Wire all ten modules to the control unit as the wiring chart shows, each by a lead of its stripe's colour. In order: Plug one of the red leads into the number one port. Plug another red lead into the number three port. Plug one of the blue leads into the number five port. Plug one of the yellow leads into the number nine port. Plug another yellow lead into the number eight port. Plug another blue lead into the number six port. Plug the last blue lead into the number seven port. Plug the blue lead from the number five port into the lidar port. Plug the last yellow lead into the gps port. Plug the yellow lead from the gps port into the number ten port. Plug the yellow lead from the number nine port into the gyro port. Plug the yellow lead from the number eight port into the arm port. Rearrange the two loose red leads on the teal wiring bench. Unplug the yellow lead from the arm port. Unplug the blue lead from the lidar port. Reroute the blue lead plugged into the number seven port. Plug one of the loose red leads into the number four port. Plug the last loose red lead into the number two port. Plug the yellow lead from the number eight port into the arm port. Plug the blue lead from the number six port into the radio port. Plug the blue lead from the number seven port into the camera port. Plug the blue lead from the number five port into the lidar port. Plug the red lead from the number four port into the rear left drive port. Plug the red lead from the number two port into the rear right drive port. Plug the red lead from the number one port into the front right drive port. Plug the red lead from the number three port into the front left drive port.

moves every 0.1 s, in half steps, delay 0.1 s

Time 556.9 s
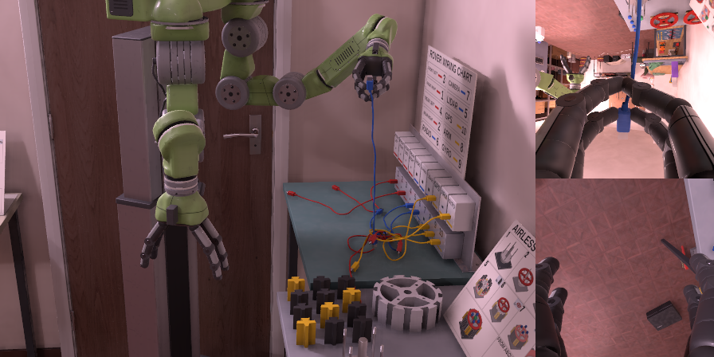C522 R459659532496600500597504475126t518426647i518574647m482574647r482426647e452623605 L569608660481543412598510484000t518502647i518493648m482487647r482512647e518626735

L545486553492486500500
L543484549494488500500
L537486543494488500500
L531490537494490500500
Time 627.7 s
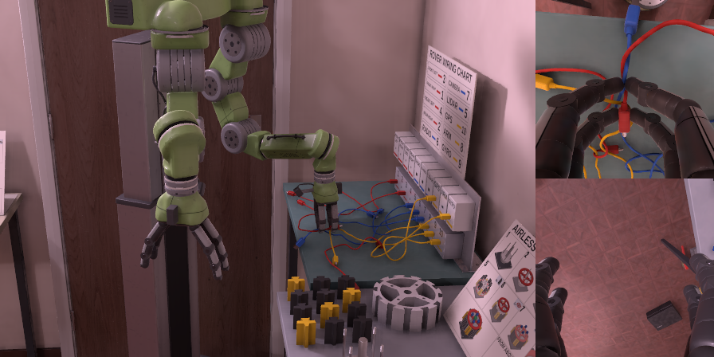C522 R459659532496600500597504475126t518426647i518574647m482574647r482426647e452623605 L545723701510600501477501597000t519507645i518491645m482488646r482512647e479665745

L500498504t499504501i500497501m500501500r500499500
L502496506t500504500
L506494512500498502500t500501500
L510494516m500503499
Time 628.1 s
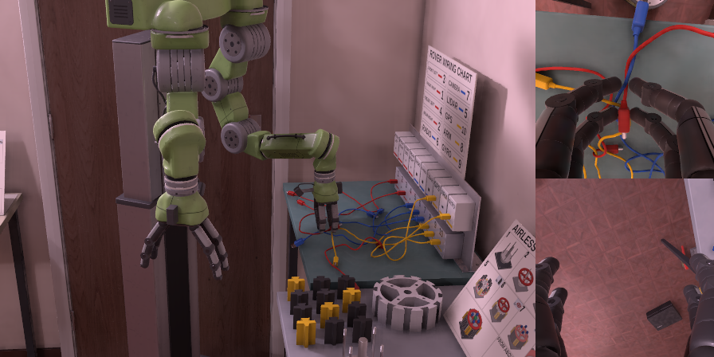C522 R459659532496600500597504475126t518426647i518574647m482574647r482426647e452623605 L545722701509600501477501597008t518512646i518488646m482487647r482513647e480664744

L516490520498498502500r500497499
L522488526498498502500
L525486530500496502500
L523486530m500504498
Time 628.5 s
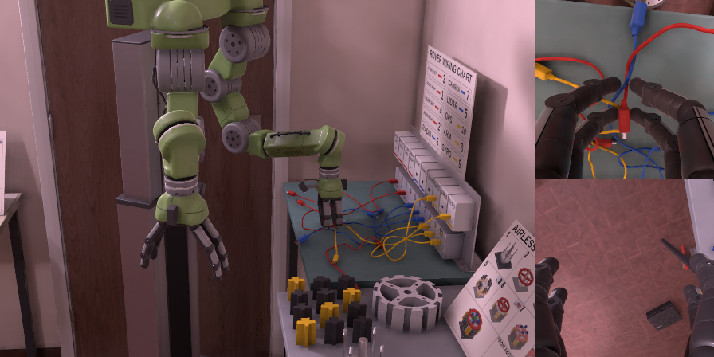C522 R459659532496600500597504475126t518426647i518574647m482574647r482426647e452623605 L548721705508600501475501597007t518512646i518488646m482487647r482513647e480664743

L521488528500498502500r500496498
L516490524500498502500
L512492518
L508494514m500504498
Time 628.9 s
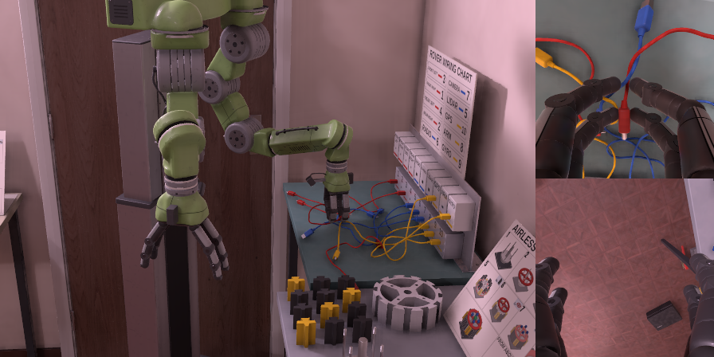C522 R459659532496600500597504475126t518426647i518574647m482574647r482426647e452623605 L553718710506600501473501596007t518512646i518488646m482487647r482513647e482663742

Lr500496498
L500498504500498500500m500505498
Lm500505499r500495498
Lr500495499
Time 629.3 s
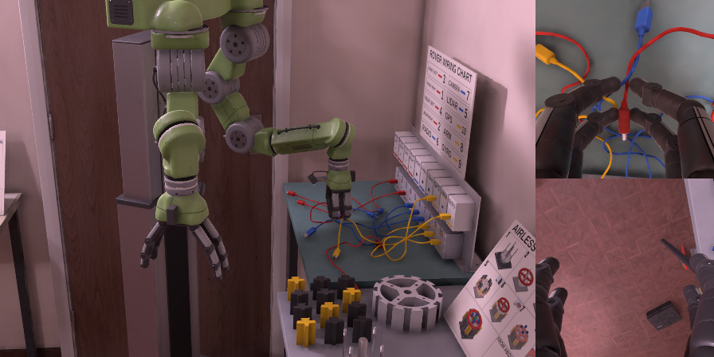C522 R459659532496600500597504475126t518426647i518574647m482574647r482426647e452623605 L554717712506600501472501596007t518512646i518488646m482487646r482512646e483663742

hold
Lm500506499
hold
Lr500494498
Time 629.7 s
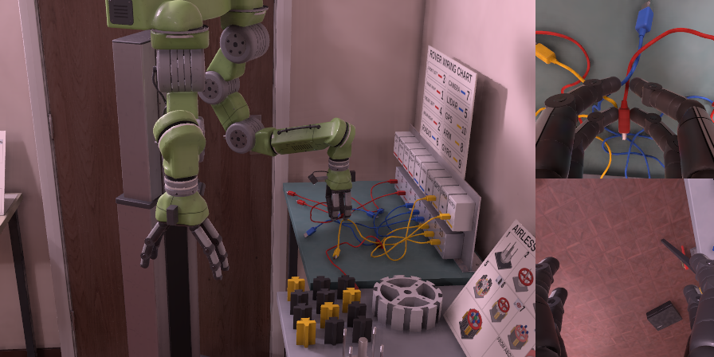C522 R459659532496600500597504475126t518426647i518574647m482574647r482426647e452623605 L554717712506600501472501596007t518512646i518488646m482488647r482513647e483663742

Lm500506498
hold
hold
Lm500506497r500493498
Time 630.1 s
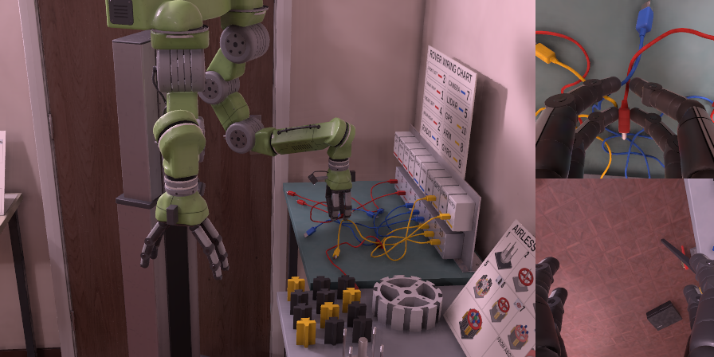C522 R459658532496600500597504475126t518426647i518574647m482574647r482426647e452623605 L554717712506600501472501596007t518512646i518488646m482488647r482513647e483663742

hold
hold
hold
Lm500507497r500493497
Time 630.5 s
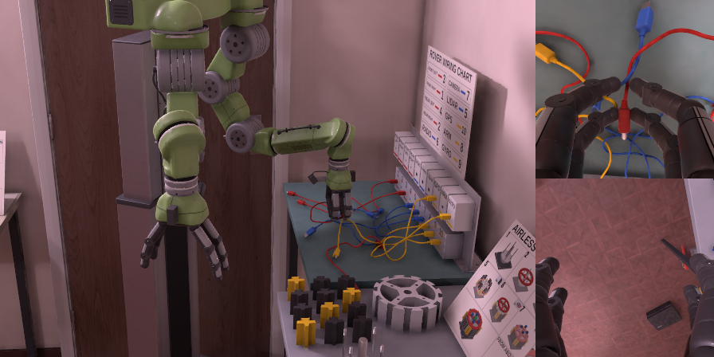C522 R459659532496600500597504475126t518426647i518574647m482574647r482426647e452623605 L554717712506600501472501596007t518512646i518488646m482488647r482512647e483663742

hold
hold
Lr500493497
hold
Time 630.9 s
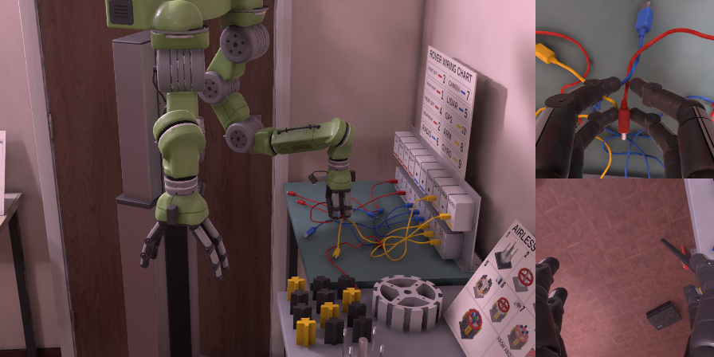C522 R459659532496600500597504475126t518426647i518574647m482574647r482426647e452623605 L554717712506600501472501596007t518512646i518488646m482488647r482512647e483663742

Lr500492497
hold
L500502506m500508497
L500506508
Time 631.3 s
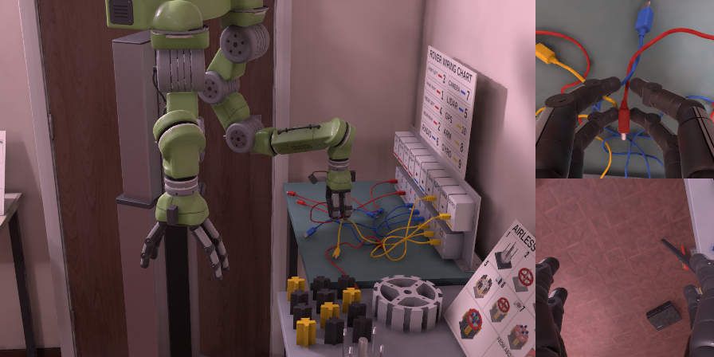C522 R459658532496600500597504475126t518426647i518574647m482574647r482426647e452623605 L554718712506600501472501596007t518512646i518488646m482488647r482512647e483663742

L502514512502500502500
L504520518504500502500
L506524520504500504500
L504528520504500504500
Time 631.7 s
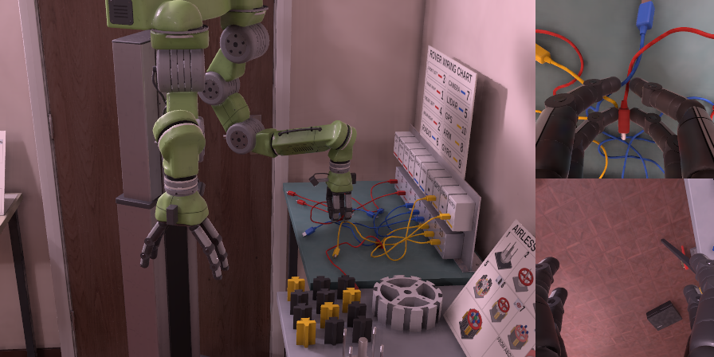C522 R459659532496600500597504475126t518426647i518574647m482574647r482426647e452623605 L554720714505600502472499596007t518512646i518488646m482488647r482512647e483664742

L504528518m500509497
L502528516
L502526512
L502522510498500500500m500509496r500491497
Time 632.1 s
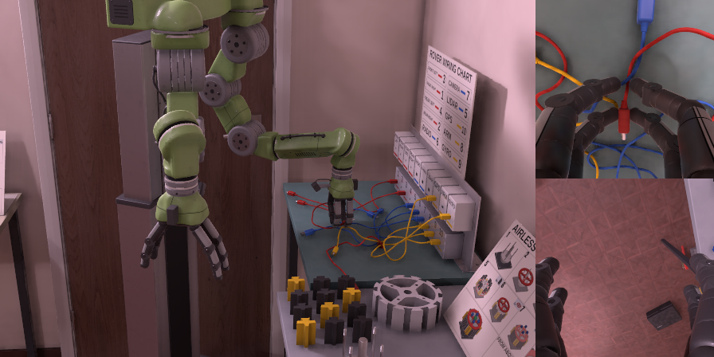C522 R459659532496600500597504475126t518426647i518574647m482574647r482426647e452623605 L555727717503600504472497596007t518512646i518488646m482488647r482512647e484666741

L500520508
L500518506496500500500
L500518504
L500516504496500500500
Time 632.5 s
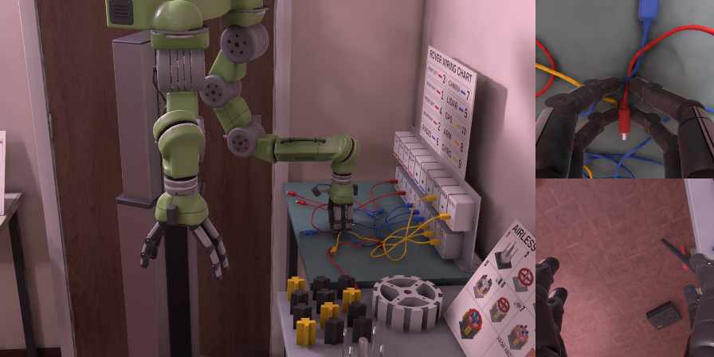C522 R459659532496600500597504475126t518426647i518574647m482574647r482426647e452623605 L556732718502600502472498596007t518512646i518488646m482488647r482512647e484667742

L498514506r500491496
L498512506
L500508504
L500506504498500500500i500501500
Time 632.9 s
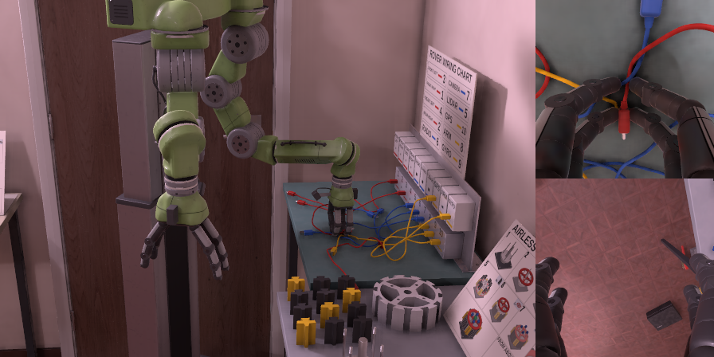C522 R459658532496600500597504475126t518426647i518574647m482574647r482426647e452623605 L556734719502600501472500596007t518512646i518488646m482488646r482512647e483667742

L500506504m500510497
Lr500490496
hold
Lm500510498e498514502
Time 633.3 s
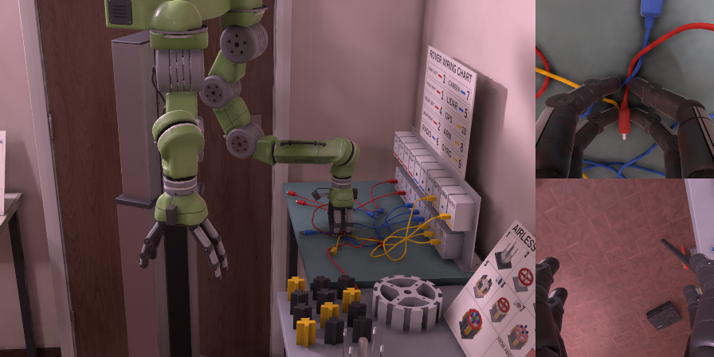C522 R459659532496600500597504475126t518426647i518574647m482574647r482426647e452623605 L556734719503600500472501596007t518512646i518489646m482488646r482512646e483667742

hold
hold
Li500500501
hold
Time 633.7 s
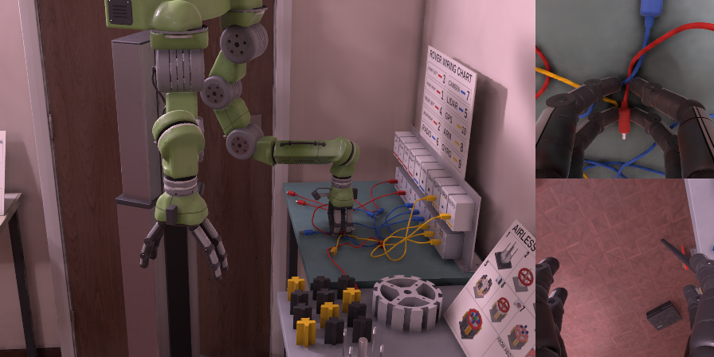C522 R459659532496600500597504475126t518426647i518574647m482574647r482426647e452623605 L556734718503600500472501596007t518512646i518489646m482489646r482512647e483668742

hold
Lt500506500i500493500m500503498r500496497
Li500492500m500502498r500497497
Li500491499m500501498r500498497
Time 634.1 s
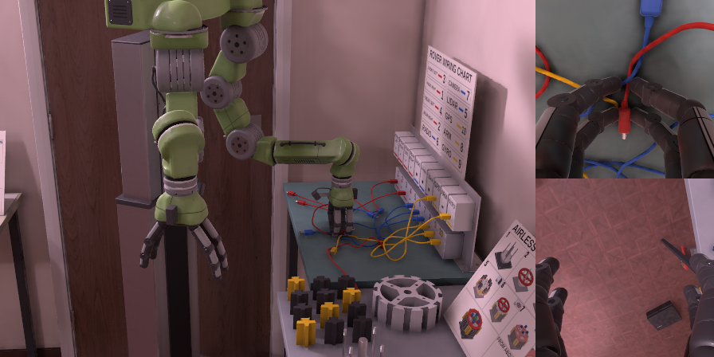C522 R459659532496600500597504475126t518426647i518574647m482574647r482426647e452623605 L556734719503600500472501596011t518515646i518487647m482488646r482513646e483668742

Li500493500m500500499r500498498
Lm500499500r500499499
Li500500501m500498501r500499500
Li500502500m500498501r500500501
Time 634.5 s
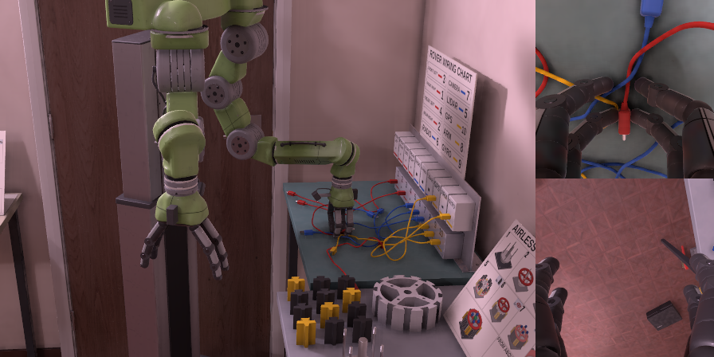C522 R459659532496600500597504475126t518426647i518574647m482574647r482426647e452623605 L556735719502600500472501596021t518517646i518480646m482487645r482513645e483668742

Lm500497502r500501501
Li500502500m500497501
L498500502i500502500m500496501r500502500
L498496502i500503501r500503501
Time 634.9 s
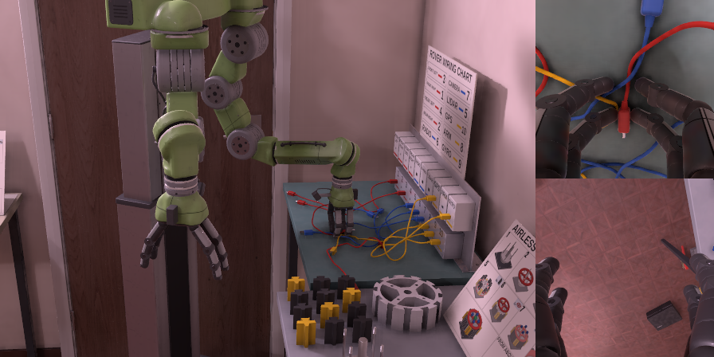C522 R459659532496600500597504475126t518426647i518574647m482574647r482426647e452623605 L556735719502600500472501596020t518517646i518481646m482486646r482514646e483668742

L498490502m500497501
L498482502i500501500
L498478502
L498478502m500501500
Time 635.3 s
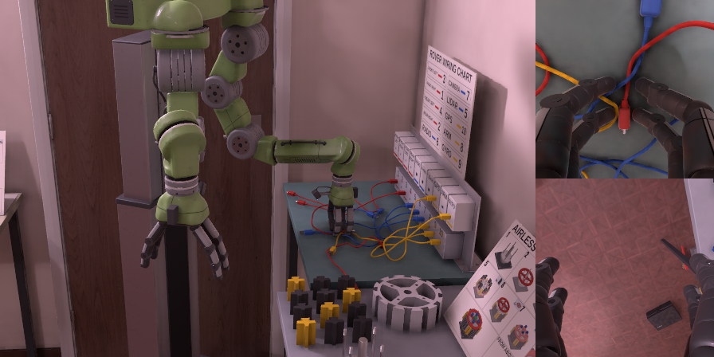C522 R460658532496600500597504475126t518426647i518574647m482574647r482426647e452623605 L556732719502600500472501596018t518517646i518483647m482482647r482517647e483667742

L500480502m500501500
L500484502
L500490502
hold
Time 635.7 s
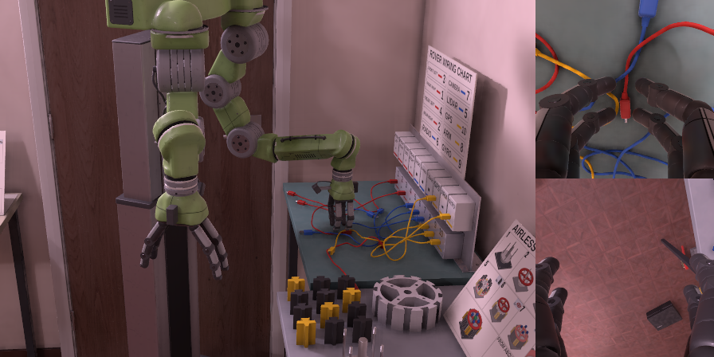C522 R459659532496600500597504475126t518426647i518574647m482574647r482426647e452623605 L556729719502600500472501596018t518517646i518483647m482483647r482517647e483667742

L498498504
hold
hold
hold
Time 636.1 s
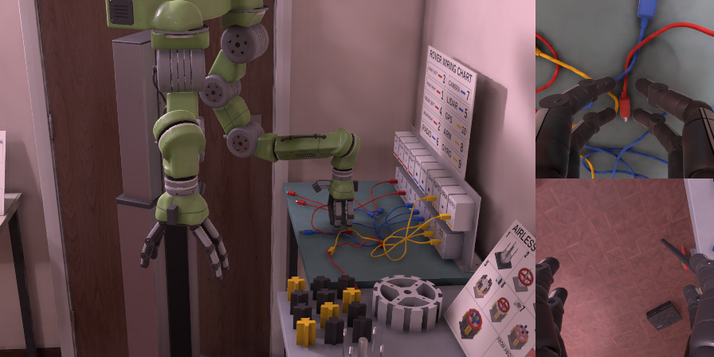C522 R459658532496600500597504475126t518426647i518574647m482574647r482426647e452623605 L556728719502600500472500596018t518517646i518483647m482483647r482517647e483666742

Lt500499500
L498500504500498500500
L498500510500496498500
L496500514500496498500
L496500518500494500500
L496500518500492500500
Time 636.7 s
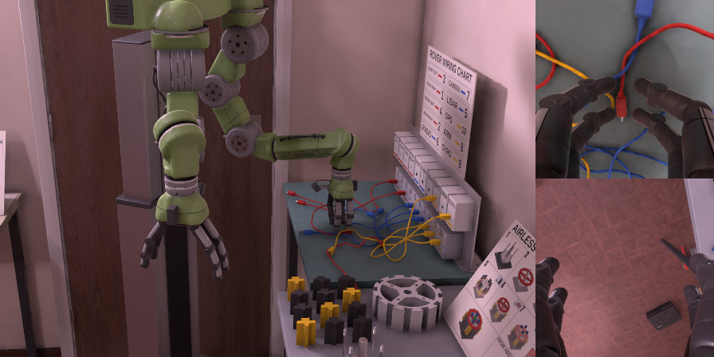C522 R459658532496600500597504475126t518426647i518574647m482574647r482426647e452623605 L556728721503600500470500595017t518516646i518483647m482483647r482517647e482666742

L498506512
L498514504500498498500
L500518500
L500516498
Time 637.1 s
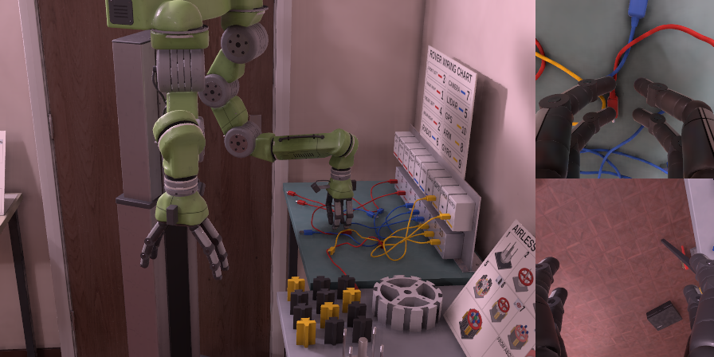C522 R459659532496600500597504475126t518426647i518574647m482574647r482426647e452623605 L555730722503600501467501594017t518516646i518483647m482483647r482517647e481667743

L502512492500500500500
L502508488
L502510488
L502512488m500494503
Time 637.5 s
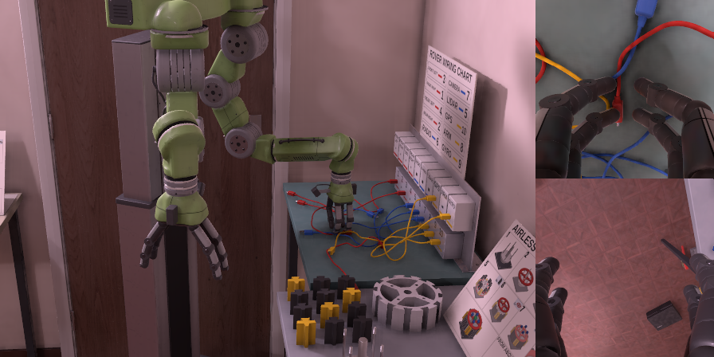C522 R459659532496600500597504475126t518426647i518574647m482574647r482426647e452623605 L556732720504600501467501594017t518516646i518483647m482489644r482517647e482667742

L500514494m500491504
L500516500m500488505
L498518504m500486506
L496520504m500484507
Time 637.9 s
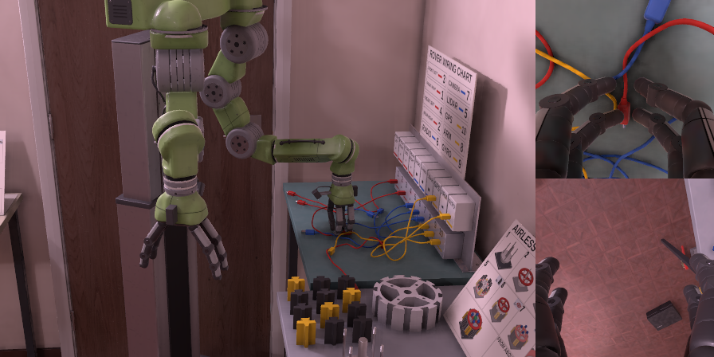C522 R459659532496600500597504475126t518426647i518574647m482574647r482426647e452623605 L557732718504600500467501594017t518517646i518484647m482492642r482517647e483667742

L496518506m500487505
Lm500493503
hold
Lm500494502
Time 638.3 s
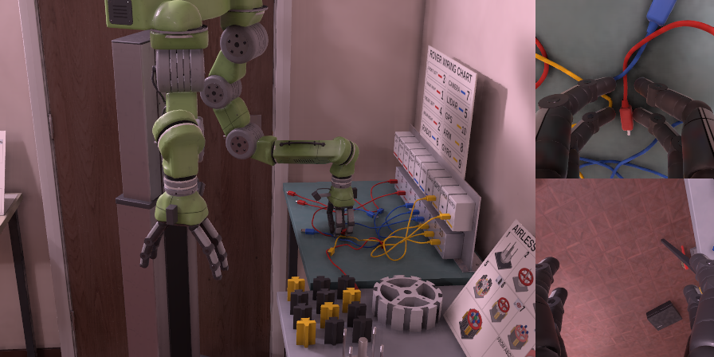C522 R459658532496600500597504475126t518426647i518574647m482574647r482426647e452623605 L556734718504600500467501594017t518517646i518483646m482482647r482517647e483668742

Lm500495502
hold
L500508504500498502500t500496500i500504500m500503501r500496500
L502506508500494506500m500505500r500495500
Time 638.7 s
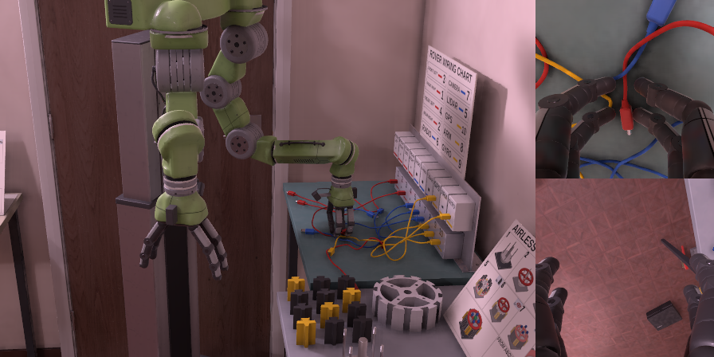C522 R459659532496600500597504475126t518426647i518574647m482574647r482426647e452623605 L556734718504600500467501594017t518516646i518483646m482482647r482517647e483668742

L502506512500492508500t500496500i500504500m500506500r500495500
L500508514500492508500t500499500i500502500m500504499r500498500
L498506512500494508500t500491496i500514494m500517493r500486494
L498506512500496506500t500499500i500502500m500502499r500498500
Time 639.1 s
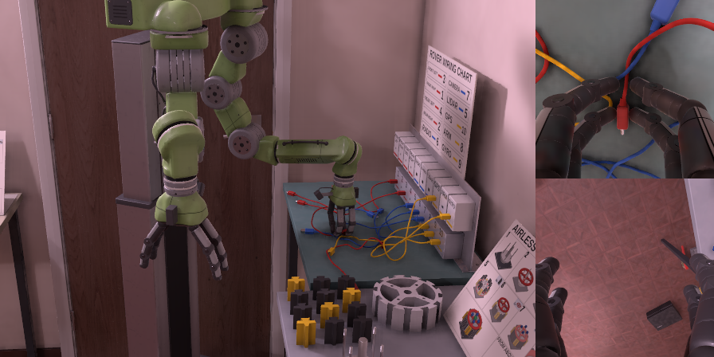C522 R459659532496600500597504475126t518426647i518574647m482574647r482426647e452623605 L556734719500600499462501593009t518512646i518487646m482484647r482512647e485667741

Lt500492497i500512495m500516494r500487494
Lt500486493i500520489m500528486r500474486
Lt500481489i500527483m500535480r500468480
Lt500485491i500522487m500532483r500472483
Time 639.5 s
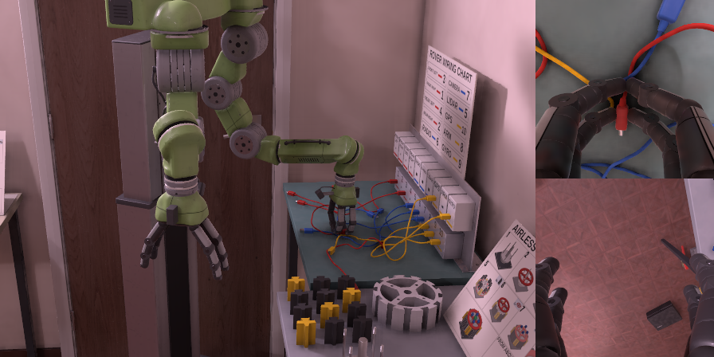C522 R459659532496600500597504475126t518426647i518574647m482574647r482426647e452623605 L556734720498600498461501592000t518506644i518495643m482486646r482509645e485667741

Lt500487493i500519489m500529485r500474485
Lt500488494i500518491m500528487r500475487
Li500517491r500476487
Lt500488494m500527487r500477488
Lt500489494i500516491m500526488
Lt500490495i500515492m500525489r500478489
Lr500479489
Li500514493m500524490r500480490
L496502506t500491495i500513493m500523490
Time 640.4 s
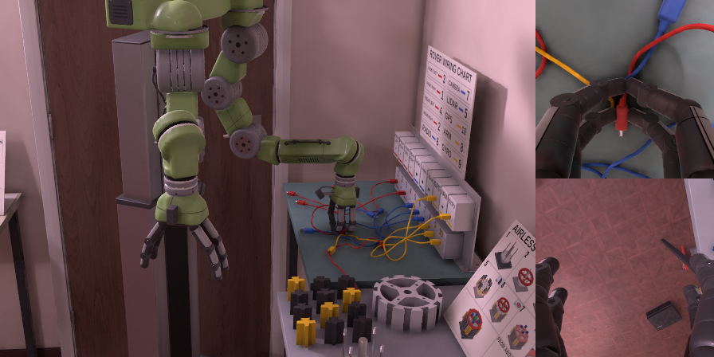C522 R459659532496600500597504475126t518426647i518574647m482574647r482426647e452623605 L556734720498600499461501592000t518506644i518496643m482486646r482509645e485667741

L496500506
L498494506t500491496i500512494r500481491
L498488506
L498480506m500522491
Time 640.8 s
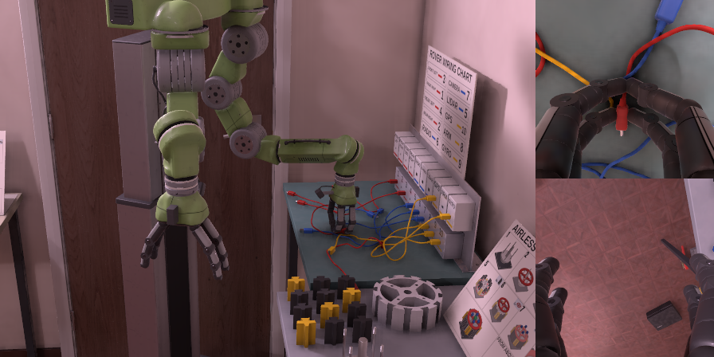C522 R460658532496600500597504475126t518426647i518574647m482574647r482426647e452623605 L556733721498600499461500592000t518506644i518495643m482486646r482509646e485667741

L498476508t500492496m500521491r500481491
L502468510t500504502i500494503m500503500r500501501
L506462514500502498500m500504500r500502501
L510454518t500504502
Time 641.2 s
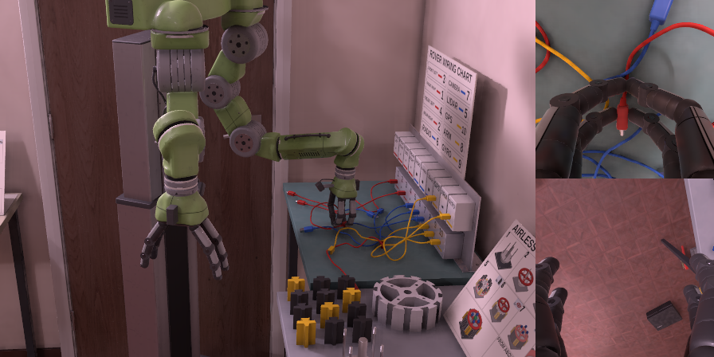C522 R459659532496600500597504475126t518426647i518574647m482574647r482426647e452623605 L556726722498600499461500592001t518509646i518492645m482486647r482512647e485665741

L512448522502504498500m500505500
L516444524502504496500m500505499r500498499
L516444524502504496500m500505499r500497499
L518444526502504496500r500496499
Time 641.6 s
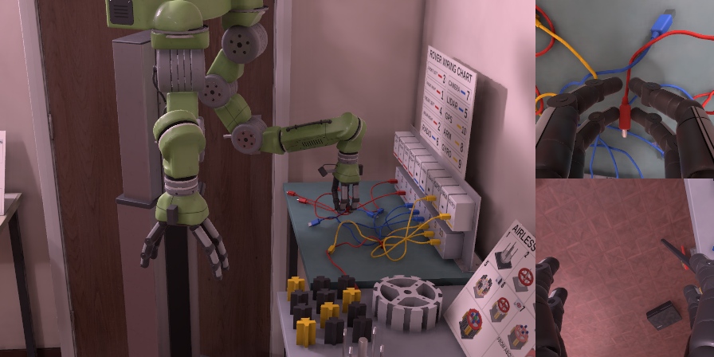C522 R459658532496600500597504475126t518426647i518574647m482574647r482426647e452623605 L560715727501600500464500593005t518511647i518490646m482488648r482514648e487662741

L518448524502506496500
L514456520m500504498r500495498
L510466516500502498500
L506476510500502498500m500504498r500495498
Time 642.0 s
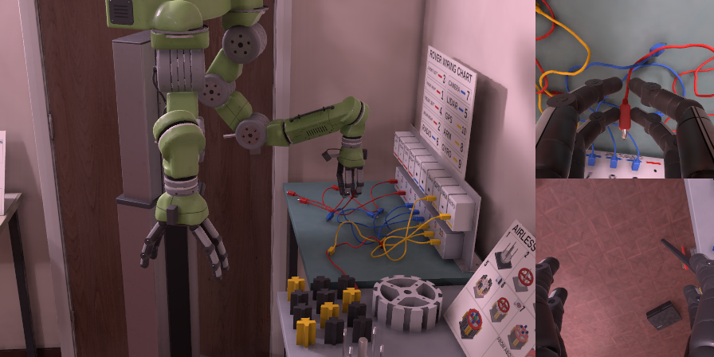C522 R459658532496600500597504475126t518426647i518574647m482574647r482426647e452623605 L564705731503600500467501594005t518511647i518490646m482489647r482513647e489659741

L502486508r500495498
hold
Lm500504498r500494498
L500500502
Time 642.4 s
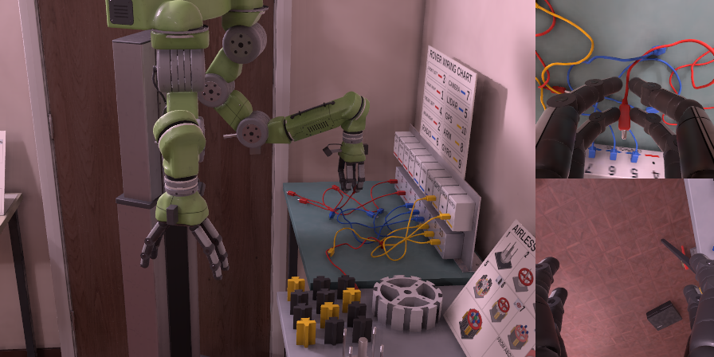C522 R459658532496600500597504475126t518426647i518574647m482574647r482426647e452623605 L564704731504600500467501595005t518511647i518490646m482489647r482512647e490658741

Lr500494498
Lr500494498
Lr500494498
Lm500505498
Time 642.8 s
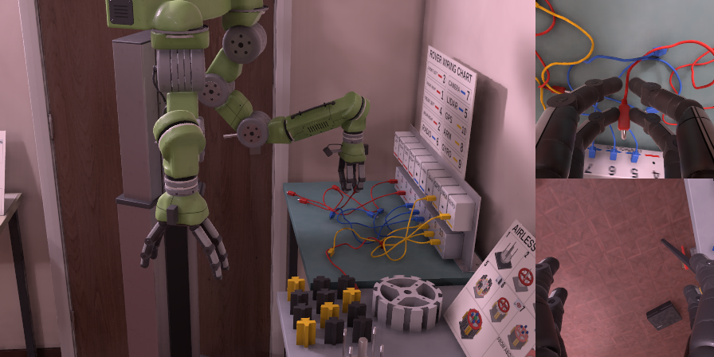C522 R459659532496600500597504475126t518426647i518574647m482574647r482426647e452623605 L564704731504600501467501595005t518511647i518490646m482489647r482512647e490658741

Lr500494498
hold
hold
Lr500493498
Lm500506498
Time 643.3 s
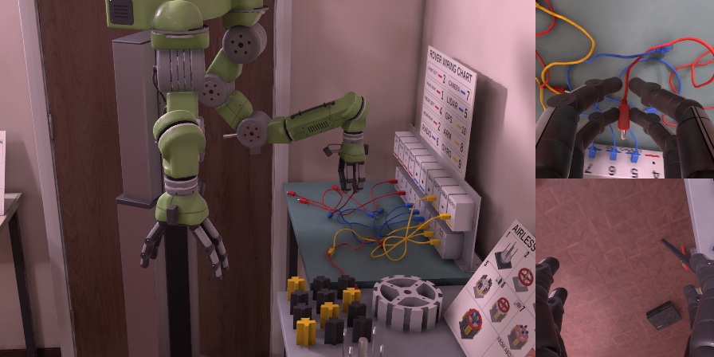C522 R459659532496600500597504475126t518426647i518574647m482574647r482426647e452623605 L564704731504600501467501595005t518511647i518490646m482488647r482511647e490658741

L500502504
L500506506r500493497
L500516508500502500500
L500528512
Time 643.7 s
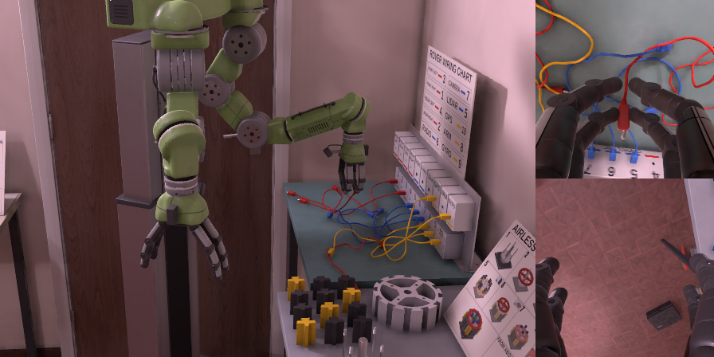C522 R459659532496600500597504475126t518426647i518574647m482574647r482426647e452623605 L565705732504600501468500595005t518511647i518490646m482488647r482511647e490659741

L502538518500504500500
L502550522500504500500m500507497
L502558524500504500500
L502560522500504500500
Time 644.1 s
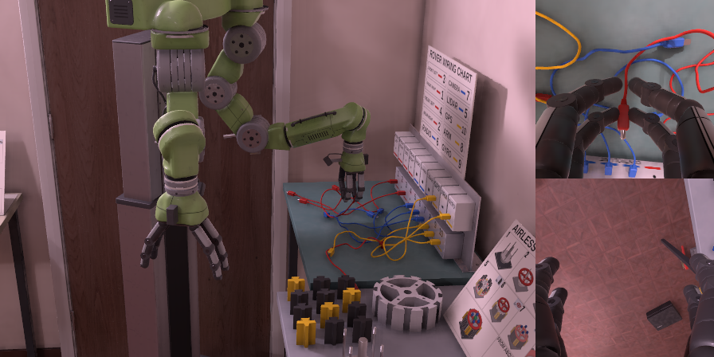C522 R459658532496600500597504475126t518426647i518574647m482574647r482426647e452623605 L565716736503600501470500595005t518511647i518490646m482488647r482511647e489663741

L500556518500504498500
L500548514m500507497
L500540510
L500534508m500508497
